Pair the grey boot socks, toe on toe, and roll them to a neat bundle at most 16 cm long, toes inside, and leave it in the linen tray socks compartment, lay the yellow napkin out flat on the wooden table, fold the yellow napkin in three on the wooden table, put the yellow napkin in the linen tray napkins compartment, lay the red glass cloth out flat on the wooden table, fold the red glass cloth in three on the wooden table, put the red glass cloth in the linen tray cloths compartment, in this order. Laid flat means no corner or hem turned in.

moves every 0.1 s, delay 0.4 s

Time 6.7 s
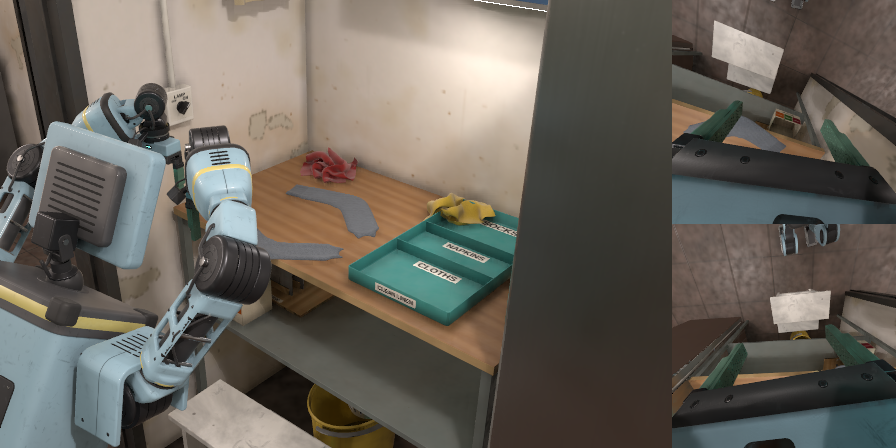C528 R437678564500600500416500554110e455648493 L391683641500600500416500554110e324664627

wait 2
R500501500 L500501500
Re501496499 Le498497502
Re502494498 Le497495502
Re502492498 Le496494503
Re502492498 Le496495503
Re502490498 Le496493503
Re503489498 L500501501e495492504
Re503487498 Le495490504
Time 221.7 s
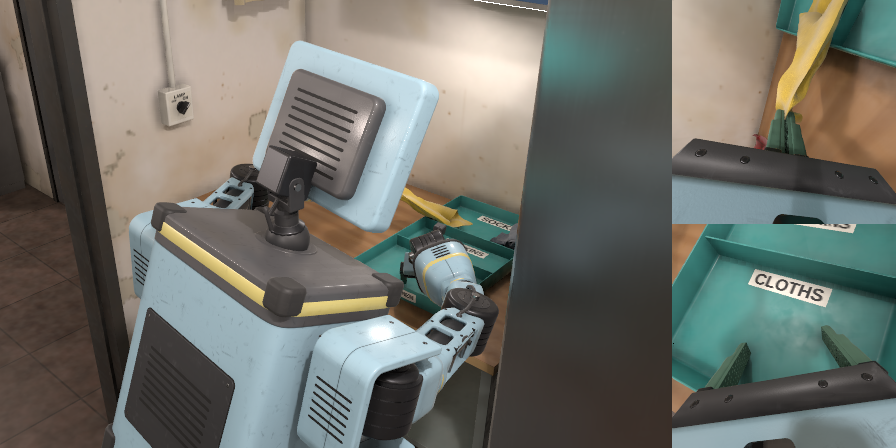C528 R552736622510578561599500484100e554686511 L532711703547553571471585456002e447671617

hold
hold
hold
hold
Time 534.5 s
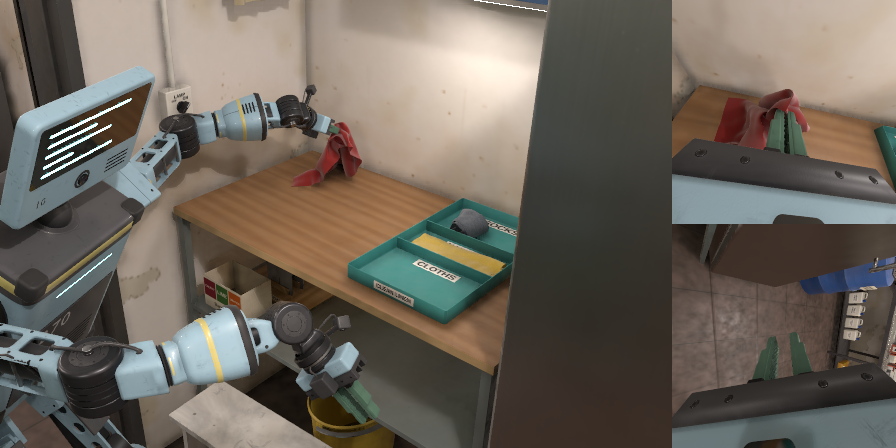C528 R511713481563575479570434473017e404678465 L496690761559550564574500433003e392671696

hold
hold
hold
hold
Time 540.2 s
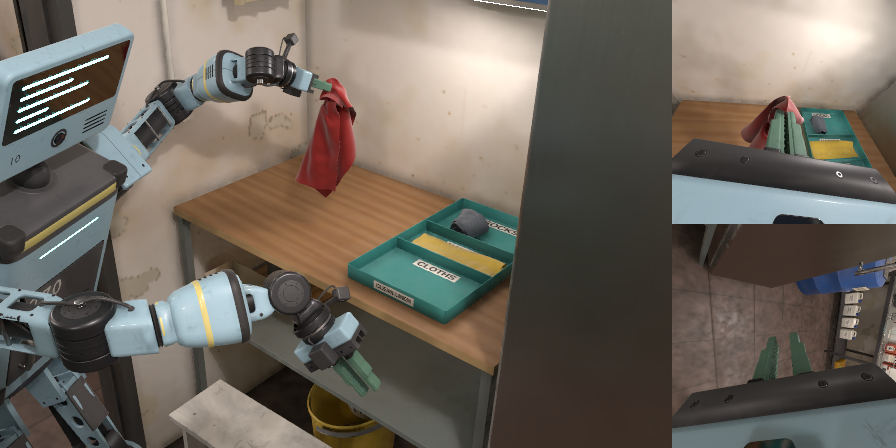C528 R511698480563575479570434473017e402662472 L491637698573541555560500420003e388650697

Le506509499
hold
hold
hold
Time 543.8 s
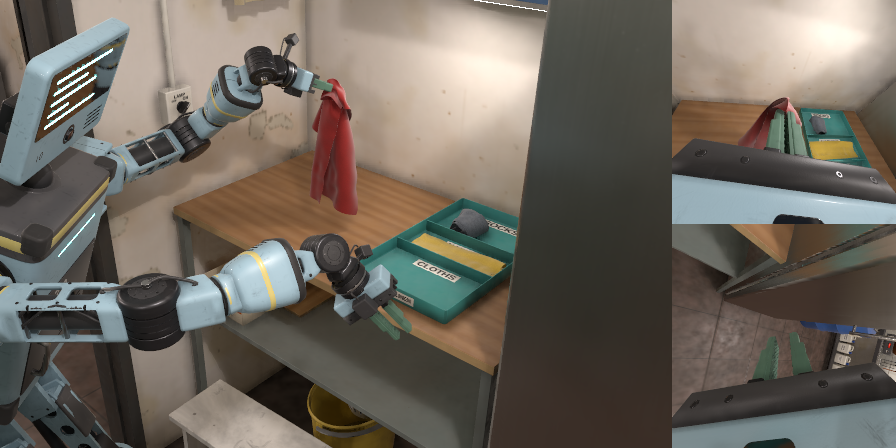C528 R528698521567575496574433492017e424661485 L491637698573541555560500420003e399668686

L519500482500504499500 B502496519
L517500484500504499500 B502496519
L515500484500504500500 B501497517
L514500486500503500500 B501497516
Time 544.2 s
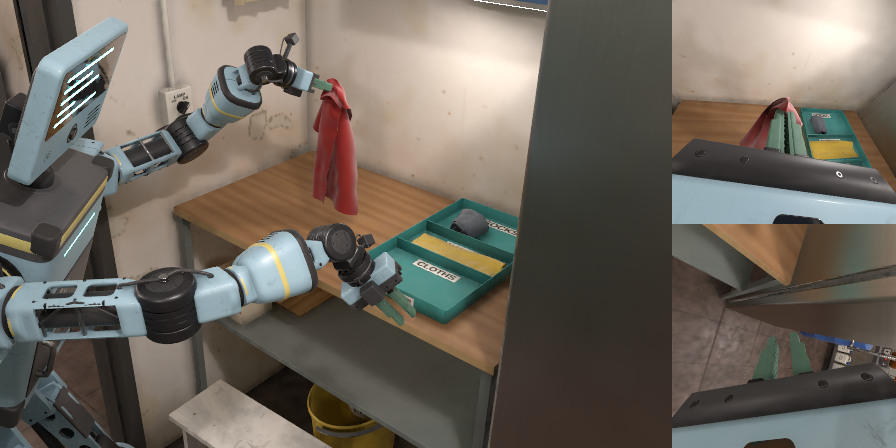C528 R531698532567575501574433497017e430661489 L491637698573541555560500420003e398668683

L513500487500503500500 B501497514
L511500489500503500500 B501497513
L510500490 B501498511
L508500492500502500500 B501498509
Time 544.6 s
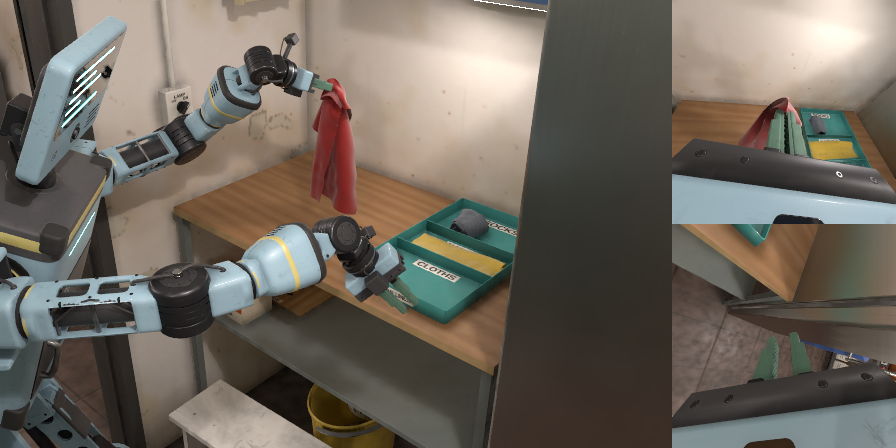C528 R532698541566575504575433501017e434661493 L491637698573541555560500420003e397668681

L506500494 B501499507
L505500496500501500500 B501499505
L503500497 B500499504
hold
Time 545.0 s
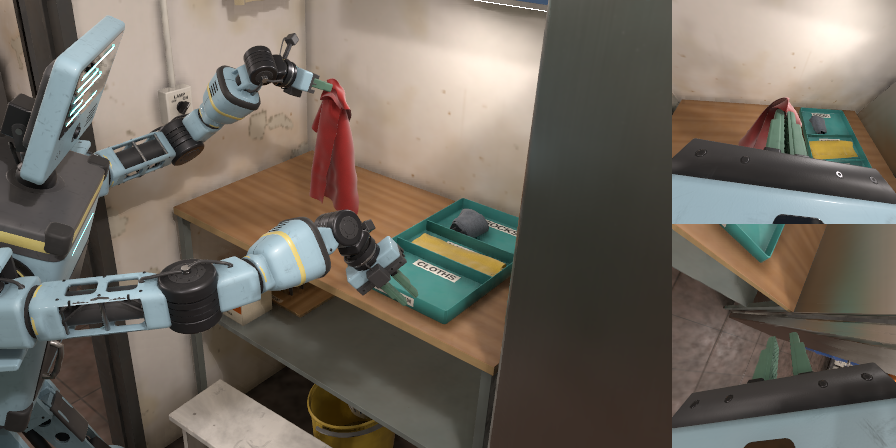C528 R533698548566575507575433504017e437661496 L491637698573541555560500420003e396667679

hold
L501499498500501500500 B501499502
L505500496 B502499505
L507500493500502500500 B502498508
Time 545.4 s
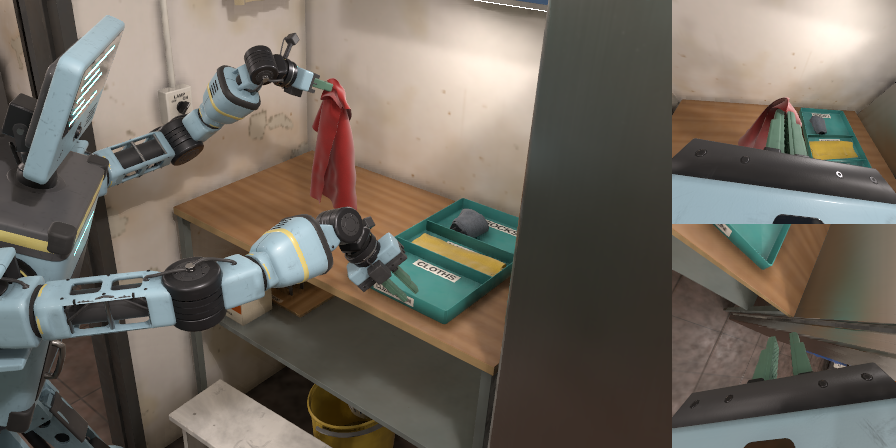C528 R534698551566575509574433505017e438661497 L491637698573541555560500420003e396667679

L508500492500502500500 B502497509
L508499491500502500500 B502497511
L509499489500503500500 B503497513
L511500488500504499500 B503496515
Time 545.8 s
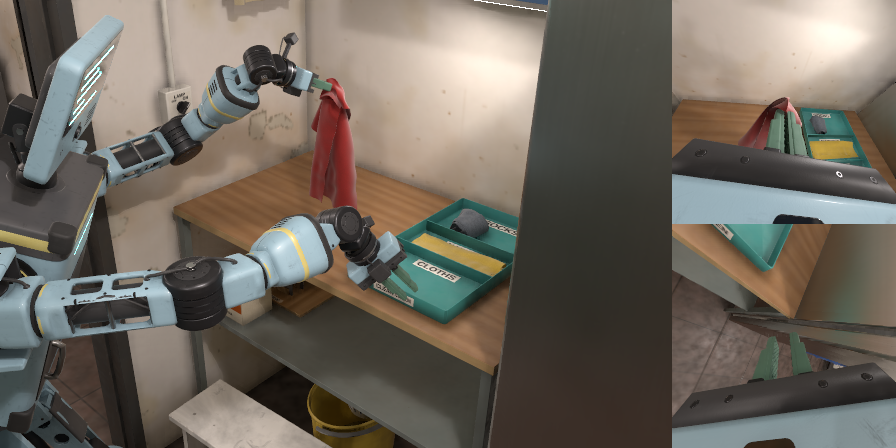C528 R534698553566574509574433506017e439661497 L491637698573541555560500420003e396667678

L514501487500504499500 B504495516
R500500500 L515500485500504500500 B504495518
L515499483500504500500 B504495519
L515500483500504500500 B504494521
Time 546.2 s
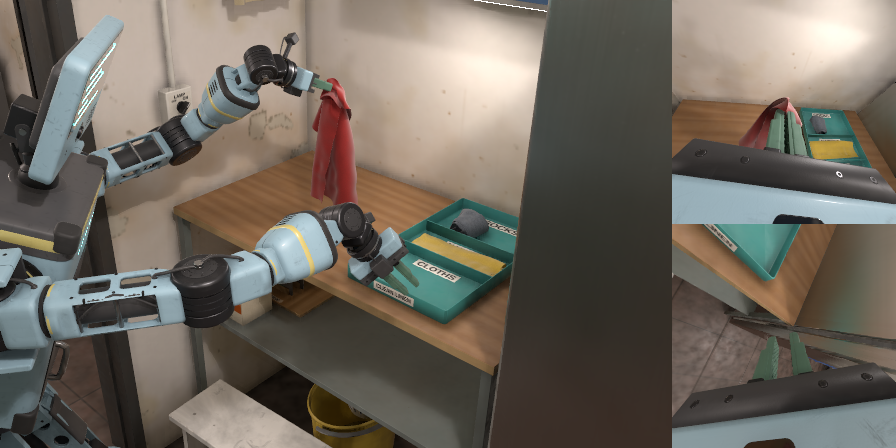C528 R535698558566574511574433508017e442661500 L491637698573541555560500420003e395666677

L516501482500504500500 B505494522
L517500481501505500500 B505494522
L519500480501505500500 B505493522
L518500481500505500500 B505493523
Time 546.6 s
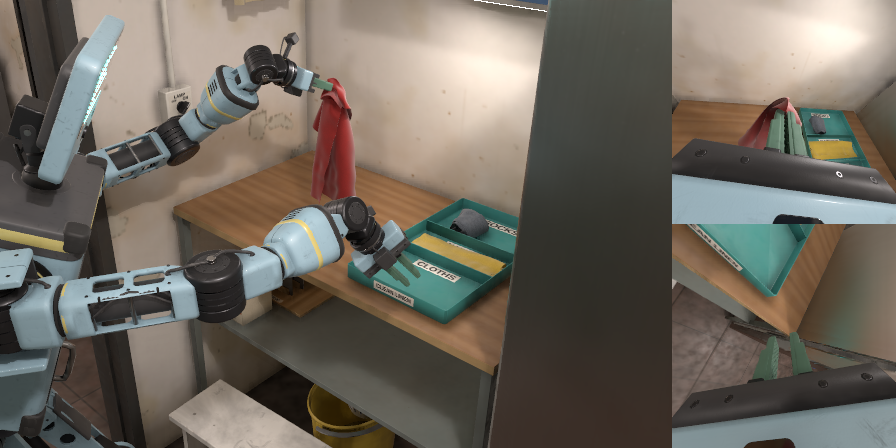C528 R536698566565575515574433512017e446661503 L491637698573541554560499420003e394666675

L518499480500505500500 B505494524
L518500480500505500500 B505494524
L518500481500505500500 B505493524
L518500480500505500500 B505493523
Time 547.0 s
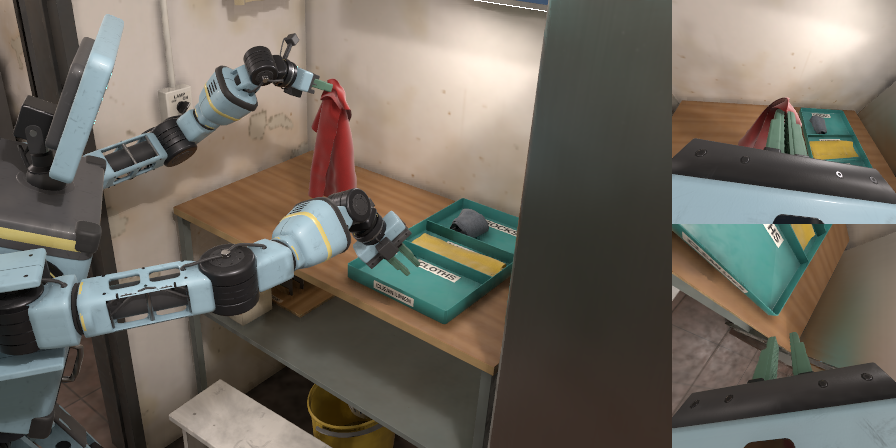C528 R537698577564575519573433517017e452661508 L492637698573541555560500420003e393665672

L518499479500505499500 B505494523
L517500481500504499500 B505494522
L516500484500504500500 B505494521
L515500484500504500500 B505494520
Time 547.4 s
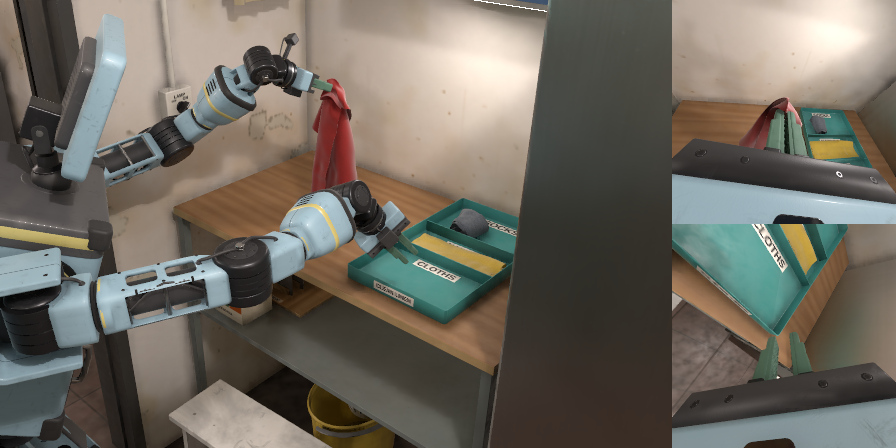C528 R537698588563575523571433522017e457661514 L491637698573541555560500420003e391664669

L514500484500504500500 B504495519
L514500485500504500500 B504495518
L512500487500503500500 B504496516
L510500488500503500500 B503496514
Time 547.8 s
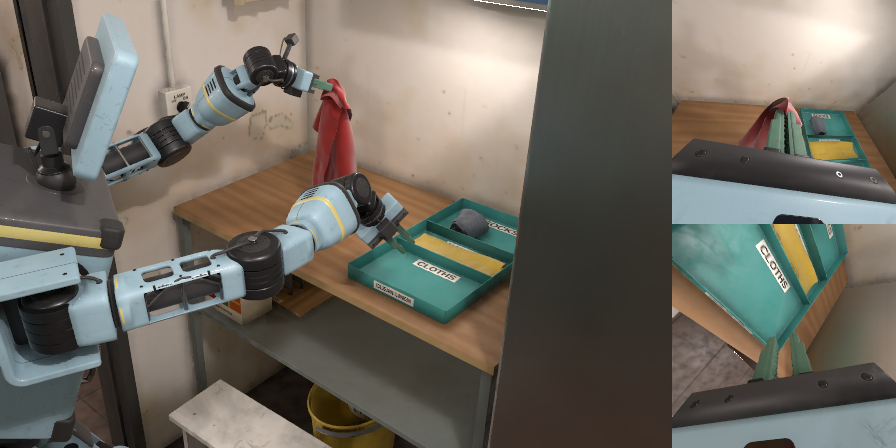C528 R536698600561575528569433527017e461661520 L491637698573540555560500420003e391662666

L509500490500503500500 B502496512
L508499492 B502497510
L507499492500502500500 B502498509
L505500495 B502498507
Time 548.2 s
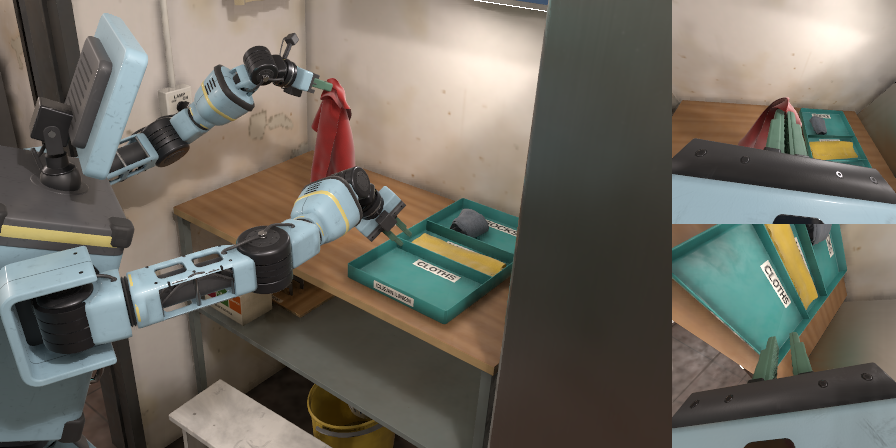C528 R535698609559575531568433531017e465661525 L491637698573541555560500420003e390661663

L503501498 B501499504
B500500502
B500500501
L500499498500501500500 B501499502
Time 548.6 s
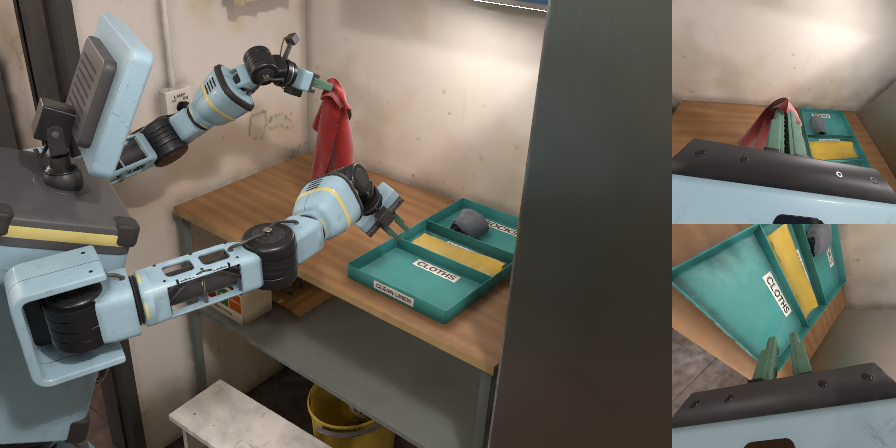C528 R534698614558574533567433533017e467661528 L491637697573541555560500420003e390661662

L503500496 B502498505
L506500493500502500500 B502498508
L508500491500502500500 B503497510
L508500489500503500500 B504497511
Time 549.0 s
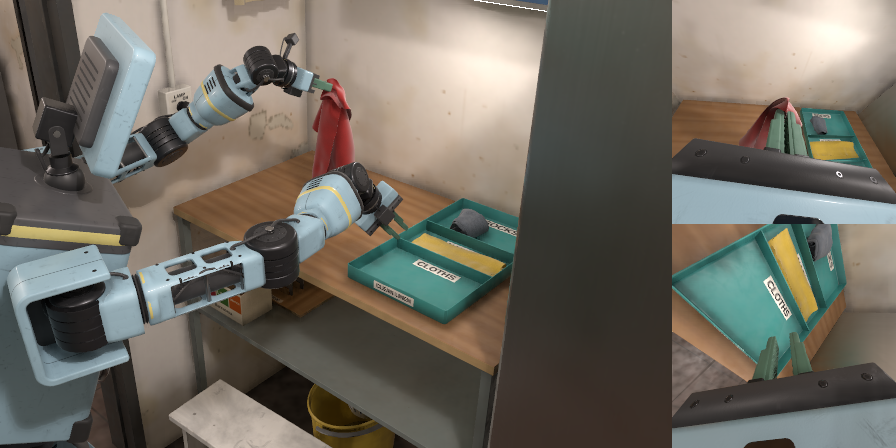C528 R534698616558574534566433534017e467661528 L491637698573541555561500420003e389660661

L509500487500503500500 B505496513
L511501486500503500500 B505496515
L512500485500504500500 B506495518
L513499483500504500500 B506495519
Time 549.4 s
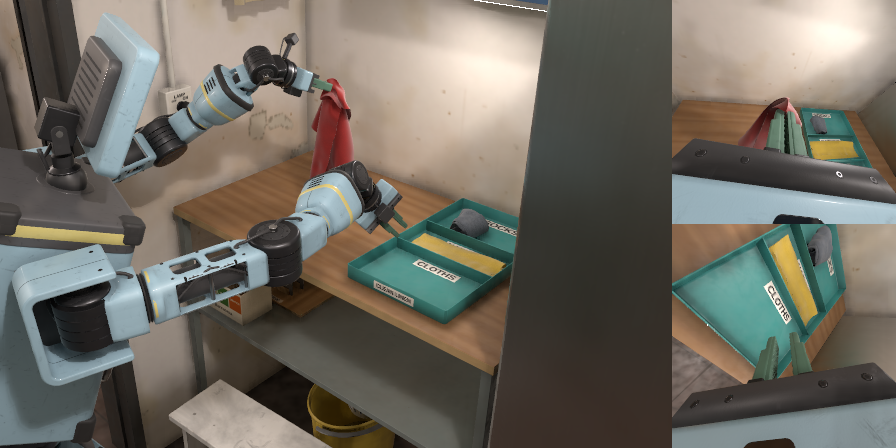C528 R533698619557575535566433535017e469661530 L491637698573541555560500420003e389660661

L514499482500504500500 B507495520
L515500480500505500500 B507495521
L515500480500505499500 B507494522
L515501480500505500500 B507493523
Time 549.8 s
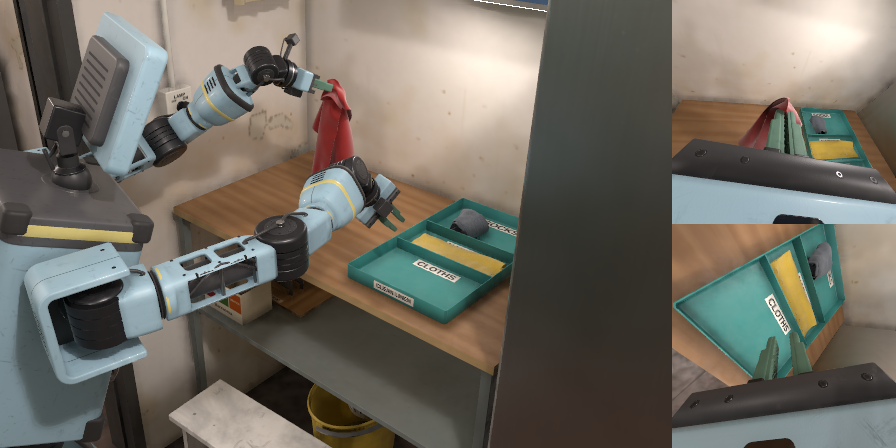C528 R532698627555575537564433538017e472661535 L491637697573541555560500420003e389660660

L515500479500505500500 B508493524
L516499478500505500500 B508494524
L516500479500505500500 B508494523
L516500480500505500500 B508494522
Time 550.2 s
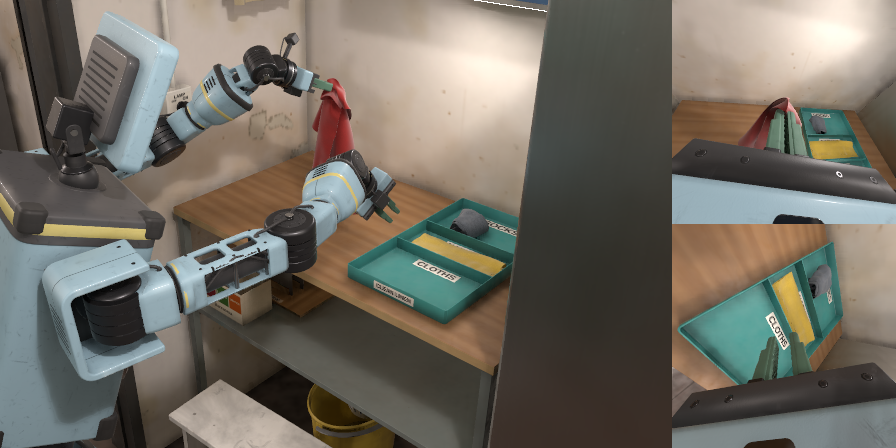C528 R530698636553575540562433542017e475661542 L491637697573541555560500420003e389659658

L515500480500504500500 B507494522
L515500480500504500500 B507494522
L513500482500504500500 B507495521
L513500483500504500500 B507495519
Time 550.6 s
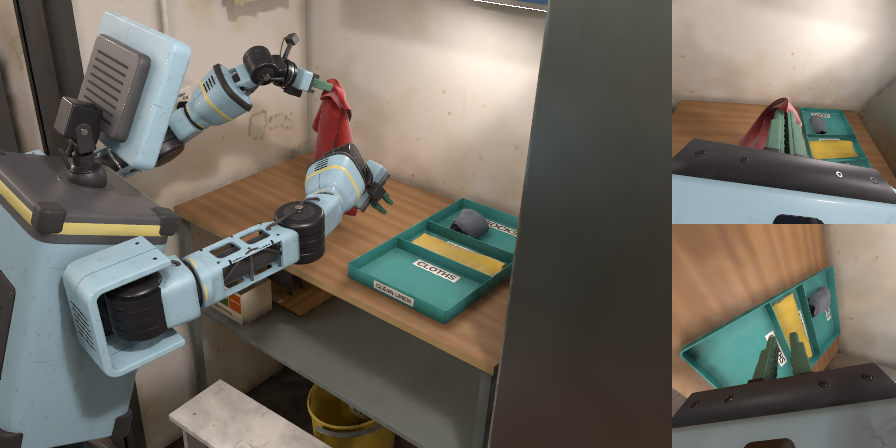C528 R527698649550575545558433547017e479661550 L491637697573541555560500420003e388658656

L512500485500504500500 B506495517
L511499485500504500500 B505496516
L509499486500503500500 B504496514
L507500490500502499500 B504497512
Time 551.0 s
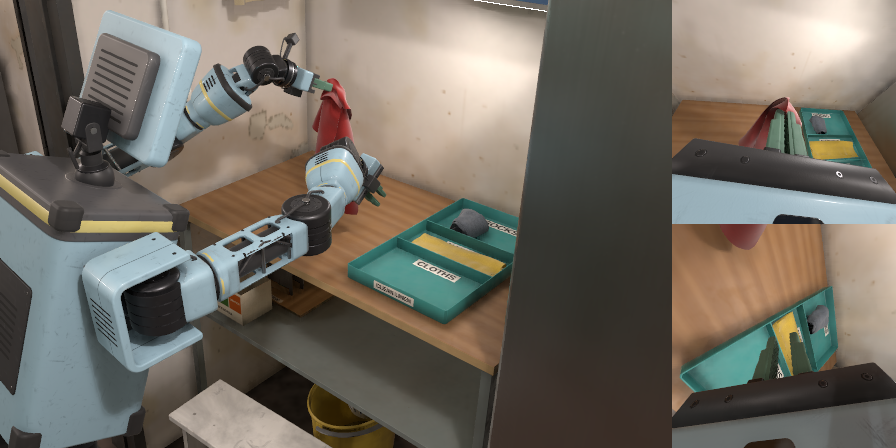C528 R523698659546575548555433550017e482661558 L491637697573541555560500420003e388657654

L506500492500502500500 B503497510
L506501493500502500500 B503498508
L504500495 B502498506
L502500497500501500500
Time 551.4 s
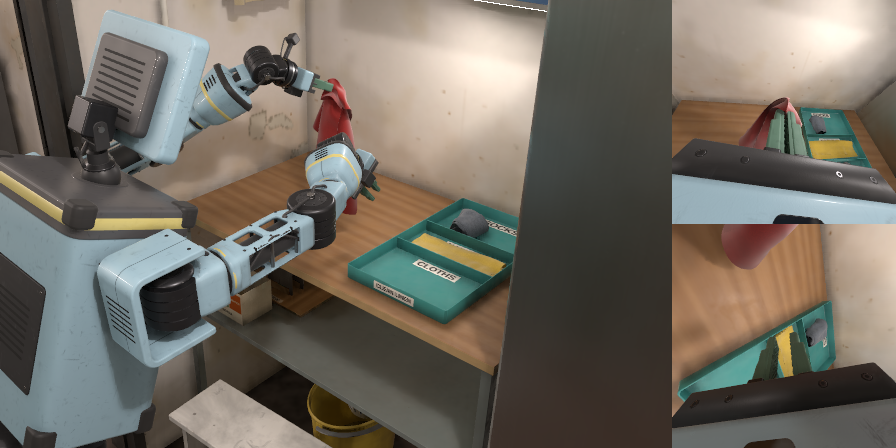C528 R520698667544575550553433553017e484661564 L491637697573541555560500420003e388657653

B500500501
hold
hold
hold
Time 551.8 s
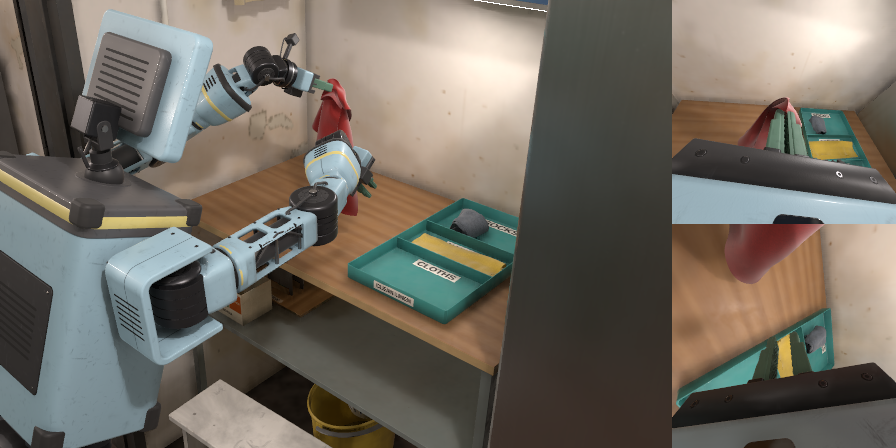C528 R518698671543575551551433554017e485661567 L492637697573541555560500420003e388657652

hold
hold
hold
hold
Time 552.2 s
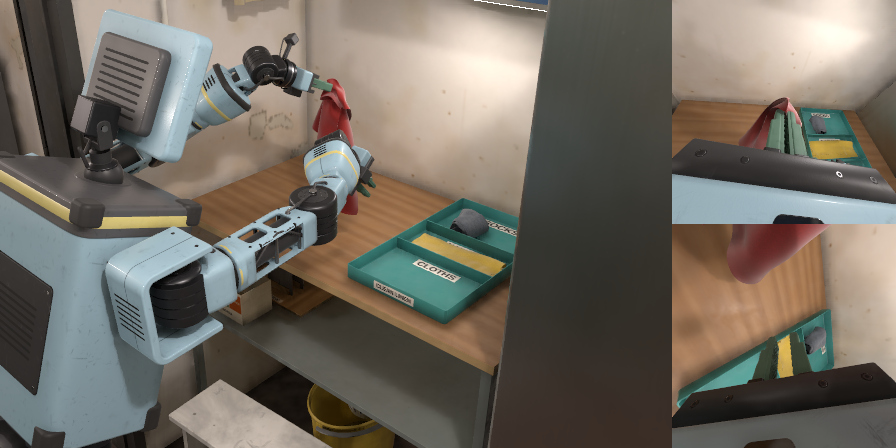C528 R518698671543574551551433554017e485661567 L491637697573541555560500420003e388657652

hold
hold
hold
hold
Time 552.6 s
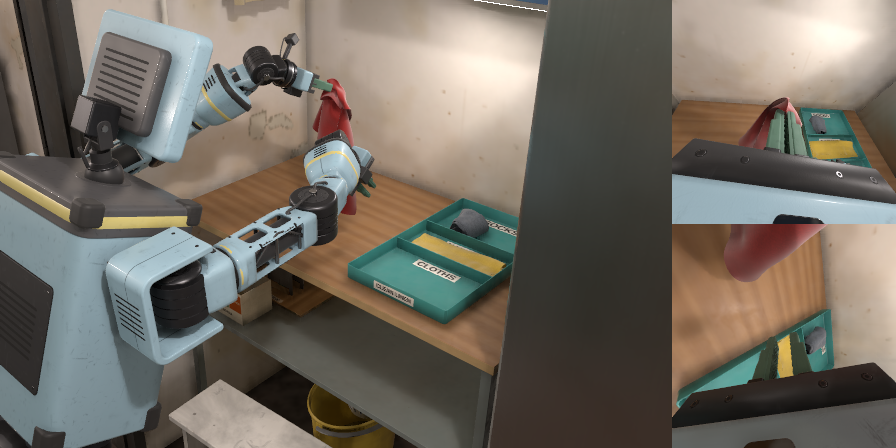C528 R518698671543574551551433554017e485661567 L491637697573541555560500420003e388657652

hold
hold
hold
hold
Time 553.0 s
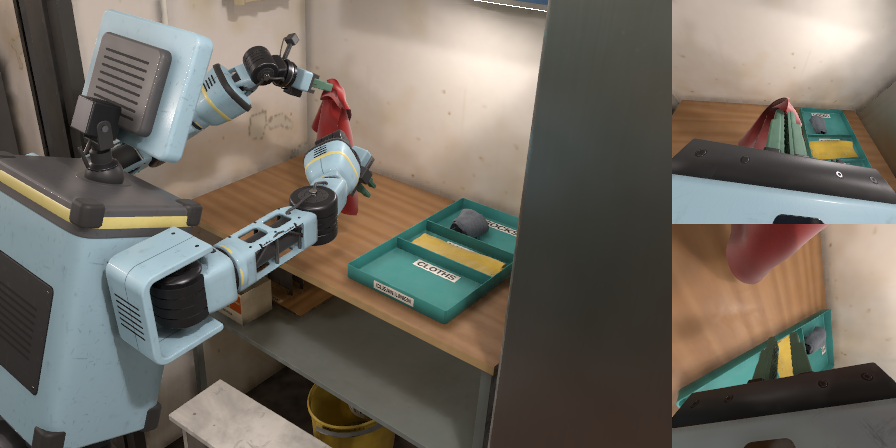C528 R518698671543575551551433554017e485661567 L491637697573541555560500420003e388657652

hold
hold
hold
hold
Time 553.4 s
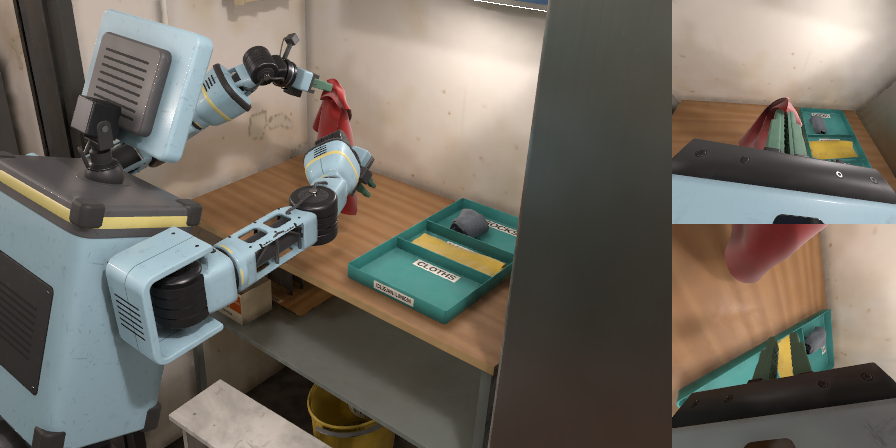C528 R518698671543575551551433554017e485661567 L491637697573541555560500420003e388657652

hold
hold
hold
hold
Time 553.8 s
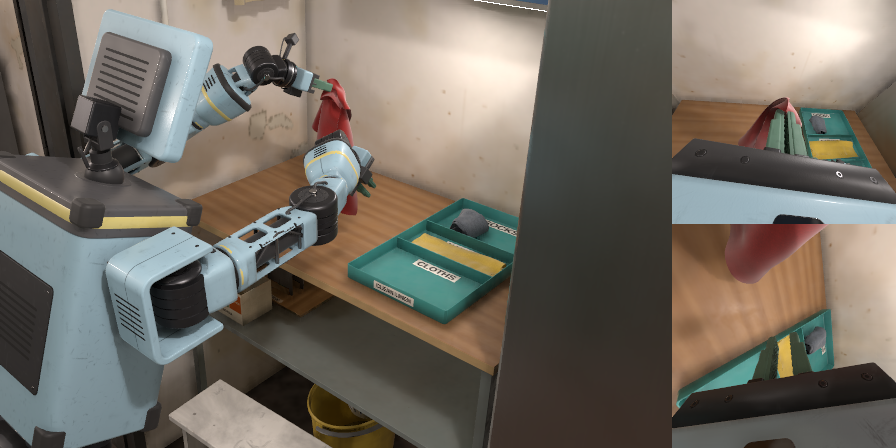C528 R518698671543575551551433554017e485661567 L491637697573541555560500420003e388657652

hold
hold
hold
R500499496501500502500 L499500499500501500500
R500497492502500503504 L497500497500502500500
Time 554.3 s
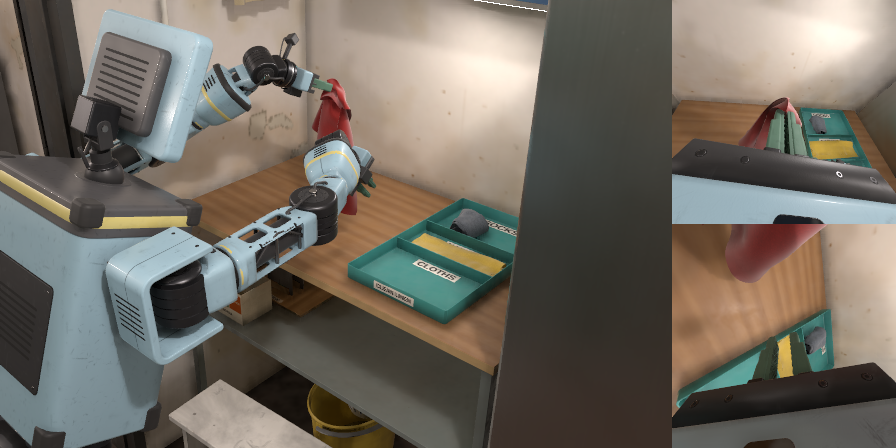C528 R518698671543575551551433554017e485661567 L491637697573541555560500420003e388657652

R500496488504500505500 L495499496500504500500
R499494484505499507500 L494499495500505500500
R499494481505499508500 L494500495500506499500
R498493479506499509500 L493500494500506499500
R497492479506499510500 L492499493500507500500
